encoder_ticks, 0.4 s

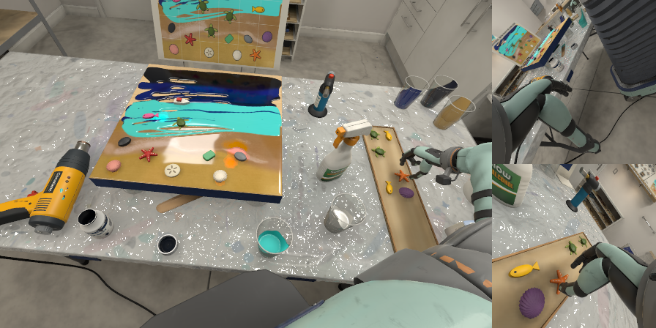R joints -17 37 48 90 85 -80 -10, 249 -645 46, 0 0 -100, 98 -19 0, 21, tips 13 16 104, 13 62 105, 5 36 63. L joints -21 68 22 90 140 -99 -53, 270 517 101, -7 -3 -100, -41 91 0, 81, tips 13 16 100, 18 -95 101, 3 -95 102. Torso joints 255. Base. Head -25 50. Camera 117 -32 609, 49 -27 -83, -42 -91 5
1855,2465,2592,3073,3011,1138,1930,21,13,16,104,13,62,105,5,36,63,1807,2820,2293,3077,3636,924,1450,81,13,16,100,18,-95,101,3,-95,102,255,0,0,2048,1764,2618

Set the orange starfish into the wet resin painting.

1861,2454,2587,3060,2994,1154,1919,21,13,16,104,13,62,105,5,37,63,1807,2820,2293,3077,3636,924,1450,81,13,17,100,18,-95,101,3,-95,102,255,0,0,2048,1766,2617
